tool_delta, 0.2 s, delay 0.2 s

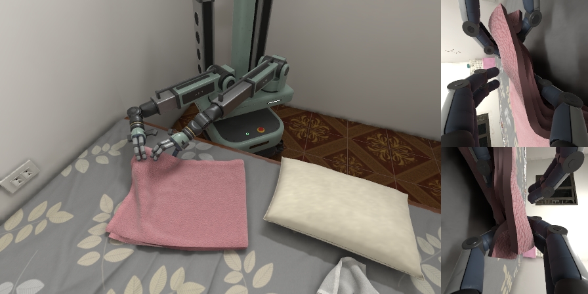R -311 689 580, 32 19 -93, 6 -98 -18, 8, tips 0 -12 144, 12 14 146, -12 12 145. L -242 691 577, -70 31 -64, 23 95 21, 51, tips 0 35 145, 12 -33 147, -12 -33 146. Camera 775, 1 73 69, 100 -1 0

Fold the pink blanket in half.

R502525496491500500492t500502499i500497499m500498500 L503501495497500500496t500497501i500501500m500501500
